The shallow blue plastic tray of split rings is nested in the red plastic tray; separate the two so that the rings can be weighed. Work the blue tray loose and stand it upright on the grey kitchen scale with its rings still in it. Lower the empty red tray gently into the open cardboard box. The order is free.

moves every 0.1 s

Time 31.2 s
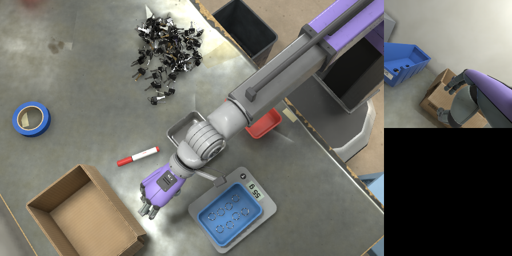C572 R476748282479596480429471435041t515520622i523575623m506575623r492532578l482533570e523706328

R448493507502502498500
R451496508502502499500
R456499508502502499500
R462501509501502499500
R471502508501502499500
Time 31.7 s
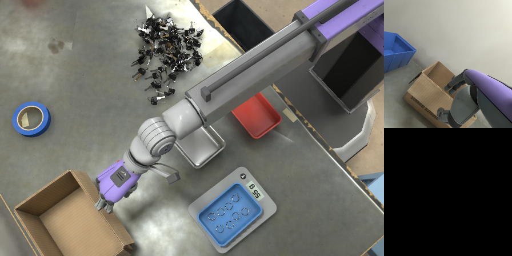C572 R452747285482597484426476437041t515520622i523575623m506575623r492532578l482533570e500704328

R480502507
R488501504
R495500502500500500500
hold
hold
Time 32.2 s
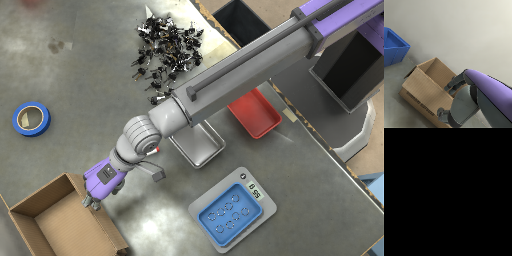C572 R446748287483597485426477437041t515520622i523575623m506575623r492532578l482533570e494704329

hold
hold
R501498501
hold
hold
R501499501
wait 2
R498499499499501501500t500499500m500501500
R495499497498502502500t500496500i500504500m500504500
R490500493496503505500t500494500i500506500m500506500
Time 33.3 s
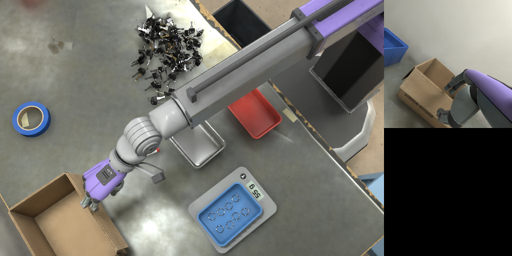C572 R445748286480597484425475439045t515518622i523577623m506578623r492532578l482533570e494705328

R487502491495504506500
R486506491495503506500
R489510492496503505500
R493515495497502504500
R498518499
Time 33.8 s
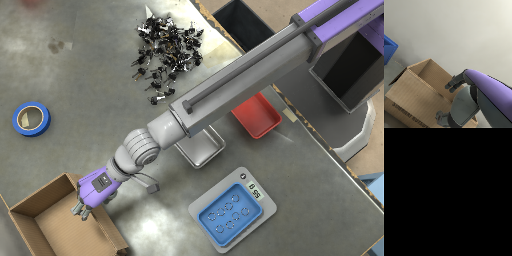C572 R439754282472593479425465445052t515514622i523581623m506581623r492532578l482533570e493713325

R500517501
R500515501t500502500i500498500m500498500
R500511501t500505500i500494500m500495500
R500506501
Rm500495500
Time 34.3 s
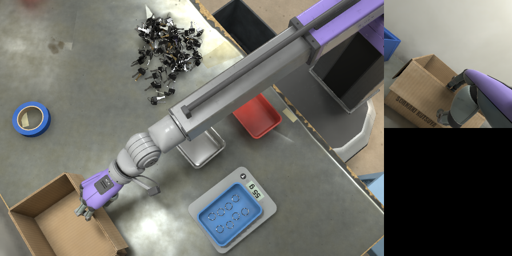C572 R439760282471593479425464445044t515518622i523576623m506577623r492532578l482533570e493719325

Rt500501500
R501499501t500502500i500498500m500497500
Rt500505500i500496500m500495500
Rt500504500i500496500
Rt500504500i500496500m500495500
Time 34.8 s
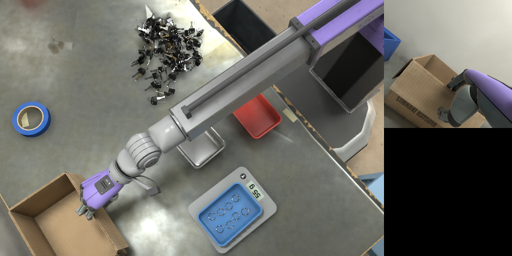C572 R439760282471593479425464445034t515523622i523572623m506571623r492532578l482533570e493720325

Rt500504500i500502500m500496500
Rt500505500i500502500
Rt500503499i500498500m500499500r500499499
Rt500507498i500494500m500497499r500499496l501499497
Rt500508497i500493499m500496498
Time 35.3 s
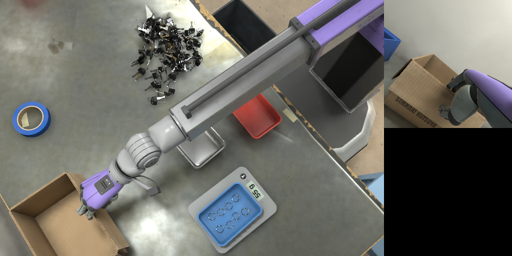C572 R439760282471593479425464445025t516529621i524570623m506567623r492531577l482532569e493720325

Rr500499496l502499496
Rt501507498i499494499m500495499r500499496l502499496
Rr500499496l502500496
Rt500499501i500499500m500499500r500499496l501499496
Rt500501500i500499500m500499500r500499496l501499496
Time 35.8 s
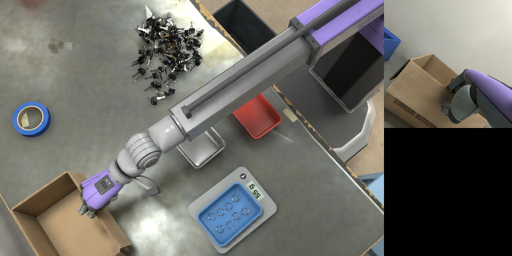C572 R439760282471593479425464445014t516536619i523565622m506563621r492530572l484531562e493720325

Rr500499496l500499496
Rt500504499i500497499m500497499r500499496
Rm500496499r500499496
Ri500497500r500499496l500501498
Rr500500496
Rt500503499
Rt500505499i500497500
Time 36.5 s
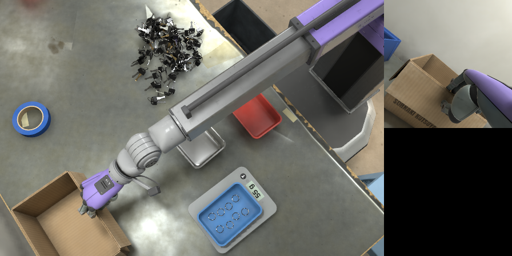C572 R439760282471593479425464445011t516536620i524563623m506562621r492528565l483531557e493719325

Rm500497500r500501497
hold
Rt501506498i499495499m500496499
Ri499494499m500496499
Rt501507498
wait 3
R501499502501499499500t501510497i499493499m500496499
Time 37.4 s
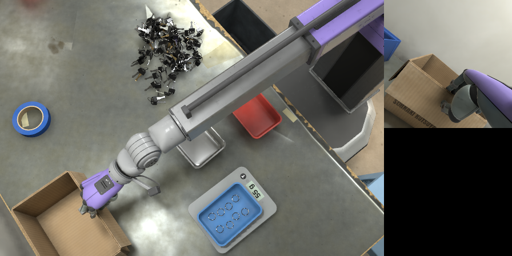C572 R439760282471593479425464445011t516536620i523563623m506560622r492529564l483531557e493719325

R502497504502498498500t502516493i499490497m499493497r499500499
R504495507503496497500t502517493m499492497
R505492510504494495500t502518492i499490497m499491496
R507490513504491495500t502518493i499492498
R508490516504489495500
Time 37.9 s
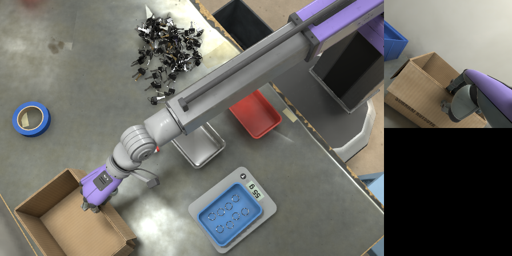C572 R441758285479596482428473436008t516537620i524560622m506559622r492529564l483531557e490714328

R509490518503488497500
R510490519502486498500
R510493520500485499500
R511496522500485499500
R512498521500485500500
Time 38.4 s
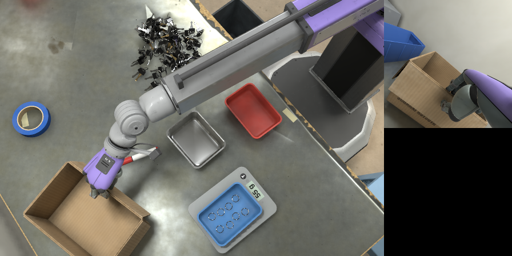C572 R446755294487598482444478420008t516537621i524560622m506559622r492529564l483531557e488710340

R512498521499484500500
R511499520499484500500
R511500520499484500500
R511501519500485500500
R511502519500485499500
